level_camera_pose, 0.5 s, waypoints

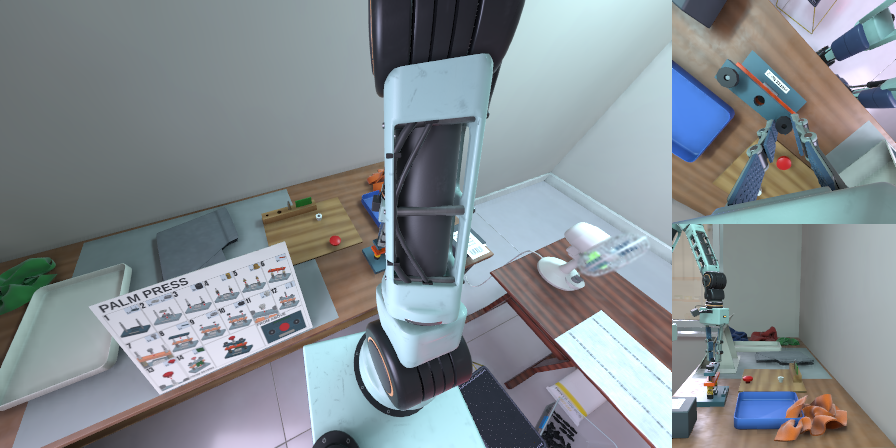R 151 588 424, 0 100 -1, -16 -1 -99, 26. Base. Camera 736, 0 78 63, 100 0 0
R538647356500600499484499401026 B500500500

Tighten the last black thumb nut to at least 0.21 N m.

R538647356499600499419499442001
